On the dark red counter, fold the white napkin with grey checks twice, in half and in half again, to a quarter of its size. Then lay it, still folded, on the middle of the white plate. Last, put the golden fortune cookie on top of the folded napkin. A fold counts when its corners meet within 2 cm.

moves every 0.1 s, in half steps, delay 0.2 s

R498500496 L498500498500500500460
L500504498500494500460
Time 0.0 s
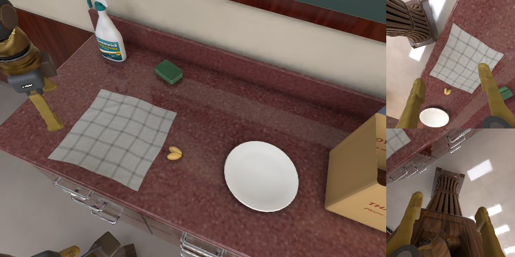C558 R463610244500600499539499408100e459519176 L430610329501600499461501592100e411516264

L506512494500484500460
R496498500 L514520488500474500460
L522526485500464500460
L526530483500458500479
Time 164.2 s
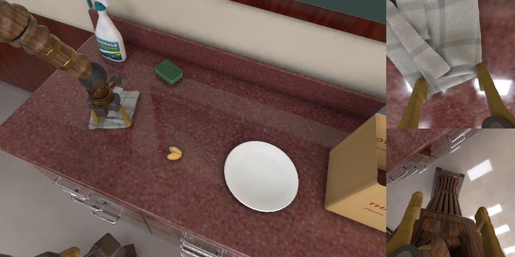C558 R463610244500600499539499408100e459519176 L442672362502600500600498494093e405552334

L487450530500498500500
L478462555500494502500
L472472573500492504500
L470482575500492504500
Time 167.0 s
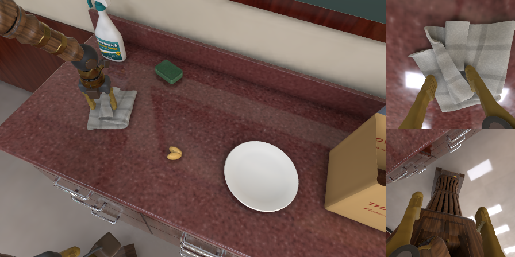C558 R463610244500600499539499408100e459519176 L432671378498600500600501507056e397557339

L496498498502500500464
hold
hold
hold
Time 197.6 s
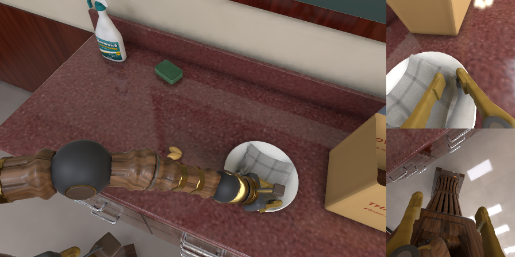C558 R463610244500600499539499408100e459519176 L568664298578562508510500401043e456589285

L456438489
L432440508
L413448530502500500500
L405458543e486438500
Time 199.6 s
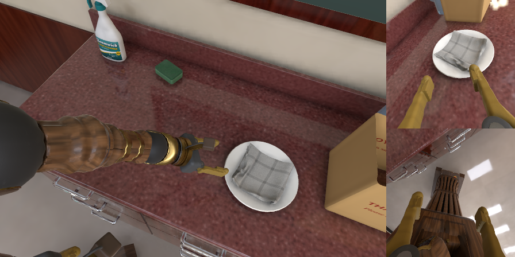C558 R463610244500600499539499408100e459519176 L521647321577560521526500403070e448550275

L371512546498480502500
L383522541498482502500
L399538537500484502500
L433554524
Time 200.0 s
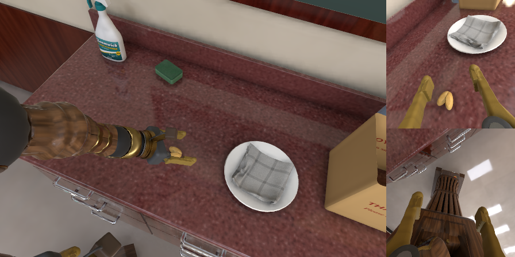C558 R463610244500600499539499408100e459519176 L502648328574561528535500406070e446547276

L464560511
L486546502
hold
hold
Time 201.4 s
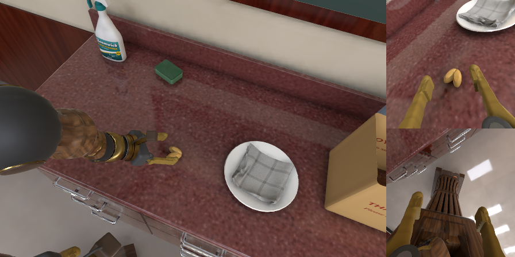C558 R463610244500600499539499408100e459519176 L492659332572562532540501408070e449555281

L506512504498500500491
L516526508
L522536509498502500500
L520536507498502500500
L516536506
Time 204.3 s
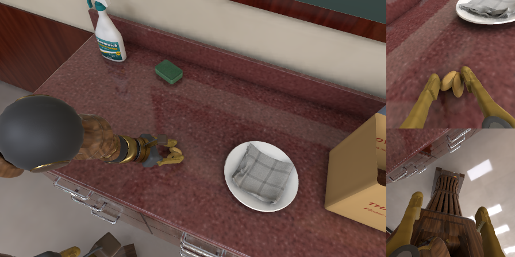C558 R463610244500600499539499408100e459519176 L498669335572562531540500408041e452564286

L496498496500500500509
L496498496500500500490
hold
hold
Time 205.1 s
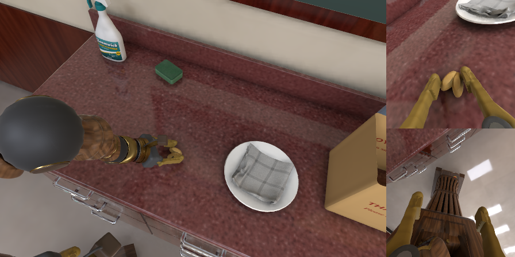C558 R463610244500600499539499408100e459519176 L498667334572562531540500408040e451561285

L548414483500506500500
L563442478500508500500
L548474483
L522490491
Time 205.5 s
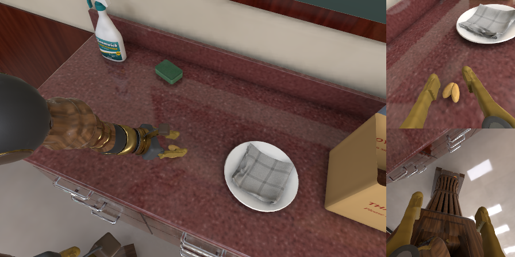C558 R463610244500600499539499408100e459519176 L502652333572562530538500408041e446549281

hold
hold
hold
R498500496 L478516503500500500522
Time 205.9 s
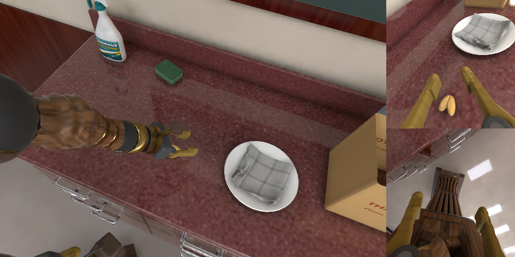C558 R463610244500600499539499408100e459519176 L507650332573562528536500407041e446549281

L456534509
L436554514
L432562516
L446562513
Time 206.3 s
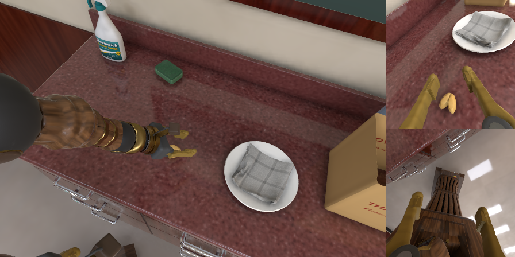C558 R463610244500600499539499408100e459519176 L503653333573562529537500407062e447552283

L464558509
L488554506
L500548504
L504534502
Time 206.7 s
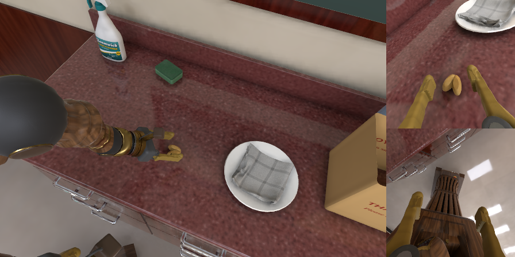C558 R463610244500600499539499408100e459519176 L496662335573562528537500407063e449558287

hold
hold
hold
hold
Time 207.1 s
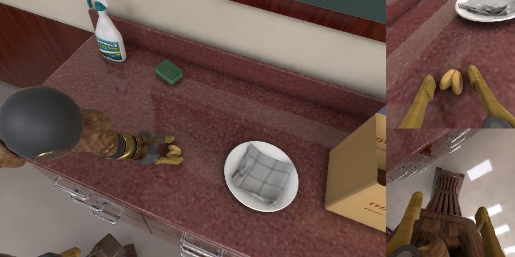C558 R463610244500600499539499408100e459519176 L496669336573562528536500407063e451564289

L498498498500500500481
hold
hold
hold
hold
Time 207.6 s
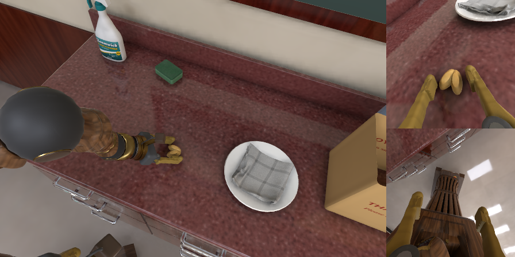C558 R463610244500600499539499408100e459519176 L496669336573562529537500407049e451564289

hold
L496500498500502500497
hold
hold
hold
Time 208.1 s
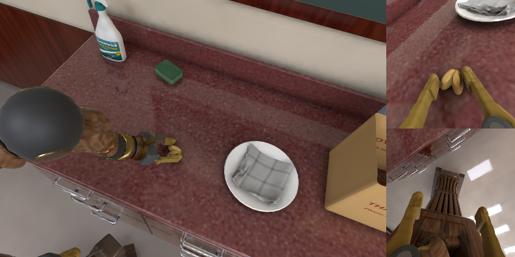C558 R463610244500600499539499408100e459519176 L496669336573562528536500407042e451564289

hold
hold
L496500498500500500494
hold
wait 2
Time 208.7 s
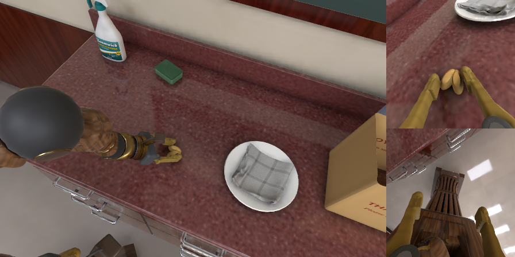C558 R463610244500600499539499408100e459519176 L496669336573562528536500407041e451564289

L498498498500500500506
hold
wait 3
L496472498
L498444498
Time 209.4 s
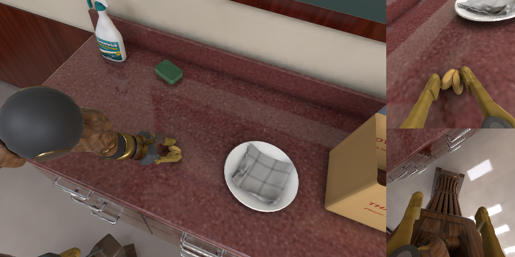C558 R463610244500600499539499408100e459519176 L496669336573562528536500407040e451564289

L504412496
L518398492
L549412481500504500500
L583440470500506500500
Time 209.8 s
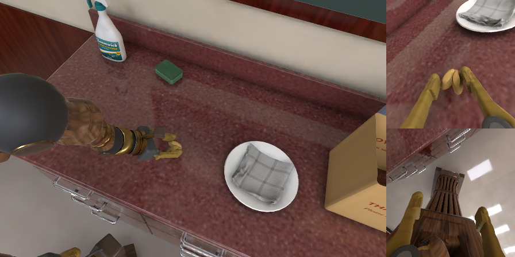C558 R463610244500600499539499408100e459519176 L497657336573562528536500407040e447553287

L609470461500508500500
L619488459500510500500
L621498457500510500500
R496498500 L621500455500510498500
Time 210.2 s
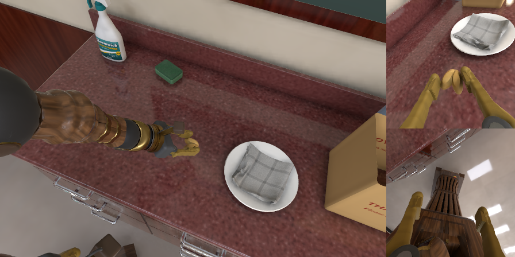C558 R463610244500600499539499408100e459519176 L511650331574563526533500406040e446549283

L621502453500510498500
L621502451500510498500
L617504449500510500500
L611506449498510500500
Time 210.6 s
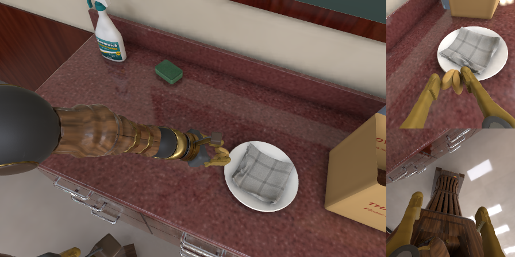C558 R463610244500600499539499408100e459519176 L536650323575562521527500404040e450557281

L593510455498510500500
L573516466
L547526475500506498500
L529536481
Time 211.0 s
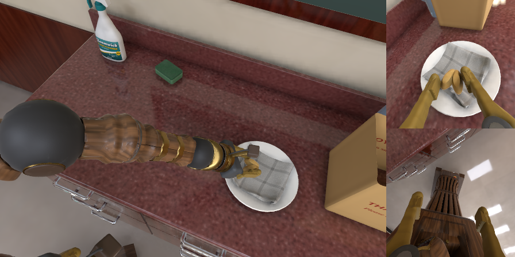C558 R463610244500600499539499408100e459519176 L554652316576563516522500402040e453568286

L514546486
L504550488
L498548486
L494540484500502500500
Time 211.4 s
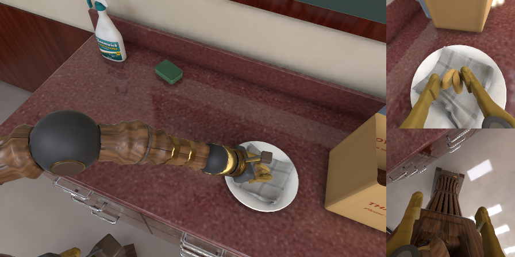C558 R463610244500600499539499408100e459519176 L561659316576563516521500402040e454579290

L488526484
hold
hold
hold
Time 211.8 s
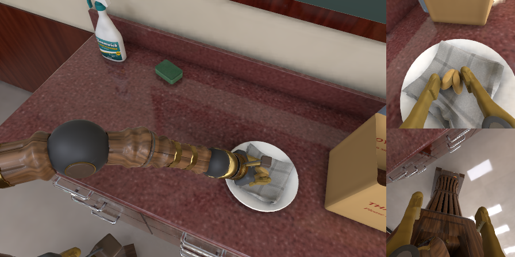C558 R463610244500600499539499408100e459519176 L562664317576563516521500402040e454587293

hold
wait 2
L479496477
hold
hold
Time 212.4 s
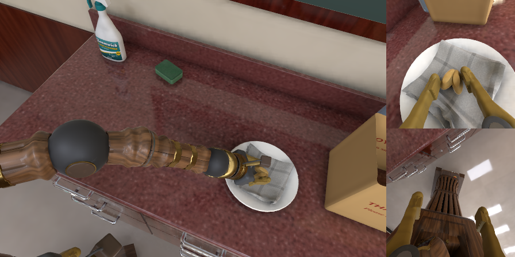C558 R463610244500600499539499408100e459519176 L562665317576563516520500402040e454587293

hold
hold
L475476477500502498524
L469454475
L457428471
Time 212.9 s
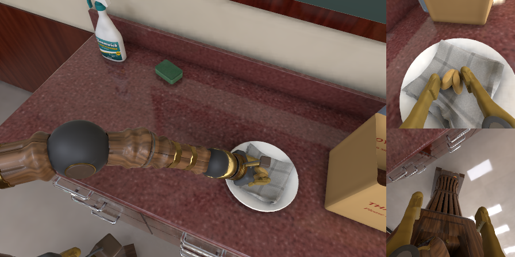C558 R463610244500600499539499408100e459519176 L562664317576563516520500402040e455585292

L447416467
L435410468500500500500
L425412468
L421418468
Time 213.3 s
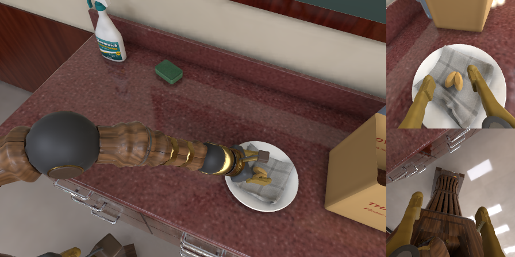C558 R463610244500600499539499408100e459519176 L557654316577562516521500402064e454572287

L425424472
L437436476
L451450479
L470470483
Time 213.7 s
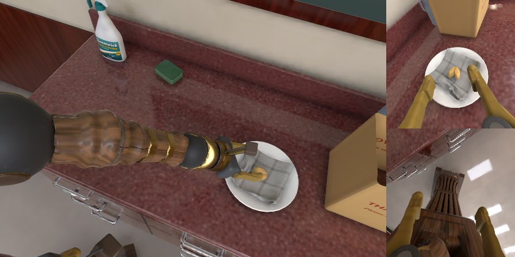C558 R463610244500600499539499408100e459519176 L544637313577562517521500402064e447549276

L484488486
hold
L494502492500500500500
hold
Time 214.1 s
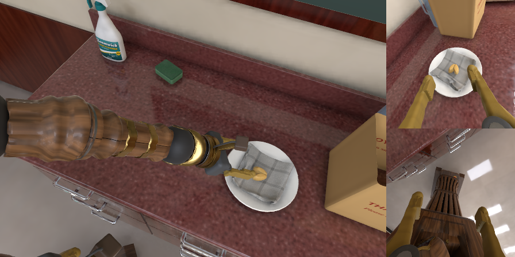C558 R463610244500600499539499408100e459519176 L540632311577562516521500402064e444544275

hold
hold
hold
hold
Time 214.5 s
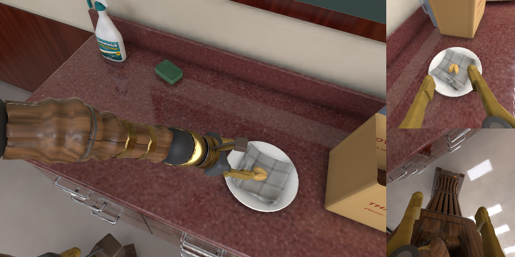C558 R463610244500600499539499408100e459519176 L539632311577562517521500402064e444544275

L498500494
L500500494
hold
hold
hold
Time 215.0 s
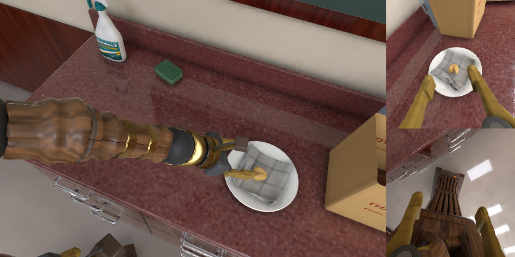C558 R463610244500600499539499408100e459519176 L540632311577562517521500402064e444544275

hold
hold
hold
hold
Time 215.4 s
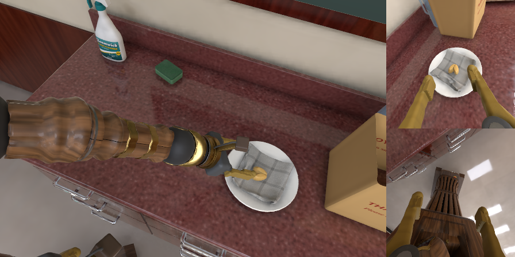C558 R463610244500600499539499408100e459519176 L540632311577562517521500402064e444545275

hold
hold
hold
hold
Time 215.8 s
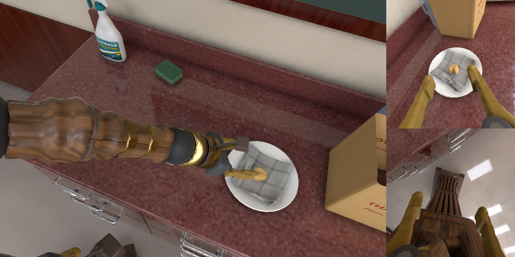C558 R463610244500600499539499408100e459519176 L540632311577562517521500402064e444545275

done
